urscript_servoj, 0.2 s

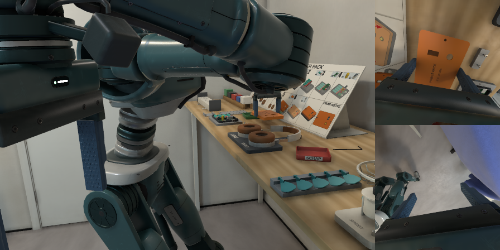R joints 88 18 72 113 84 108 48, 164 -571 1075, 0 0 -100, 0 -100 0, 110. L joints 78 96 -95 83 94 -74 -77, 311 629 904, 0 0 -100, -89 -46 0, 97. Torso joints 418. Base. Camera 340 -756 1200, -28 93 -24, 96 28 -4
servoj([1.5405, 0.3200, 1.2588, 1.9666, 1.4709, 1.8780, 0.8441]) # right
rq_move(0) # right
servoj([1.3690, 1.6833, -1.6564, 1.4463, 1.6326, -1.2878, -1.3450]) # left
rq_move(30) # left
set_torso([0.418])
set_base([0.000, 0.000, 0.0000])

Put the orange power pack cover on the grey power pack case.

servoj([1.5421, 0.3203, 1.2561, 1.9660, 1.4687, 1.8796, 0.8437]) # right
servoj([1.4443, 1.7845, -1.6757, 1.5285, 1.6103, -1.3421, -1.3689]) # left
rq_move(53) # left
set_torso([0.417])
